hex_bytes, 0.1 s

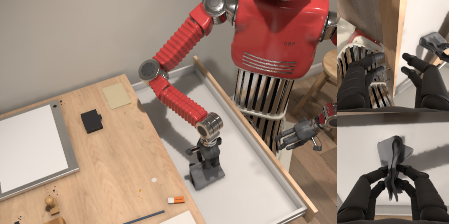R 103 1169 717, 1 100 -3, -41 3 91, 4, tips 18 -7 146, 18 13 147, -18 11 147, -18 -9 145. L 416 1155 792, -58 81 5, -77 -53 -34, 40, tips 18 28 146, 18 -28 146, -18 -28 146, -18 28 147. Camera 1793, -3 76 65, 100 4 0

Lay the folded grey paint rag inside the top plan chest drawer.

7FA8B186B8487F780CFFF800800800800800800800800800800800800800800800800800800AF9800800800800800800800800800800800800
